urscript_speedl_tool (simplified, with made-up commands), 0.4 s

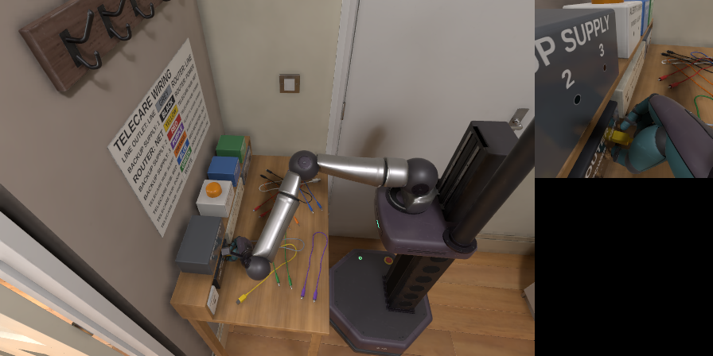R -204 1002 554, -60 79 11, 14 -3 99, 15, tips 14 26 124, 15 69 125, 7 44 67, -10 41 60, -22 40 54. Base. Camera 1845, -5 73 68, 100 6 0

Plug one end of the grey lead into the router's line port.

speedl(in_tool([-0.009, 0.022, -0.055, 0.02, -0.03, 0.00]), a=5)
rq_move(214)
set_thumb([0.000, 0.000, 0.000])
set_index([0.001, -0.002, 0.001])
set_middle([0.000, -0.001, 0.009])
set_ring([0.000, 0.000, 0.006])
set_little([0.000, -0.001, 0.005])
set_base([0.000, 0.000, 0.000])
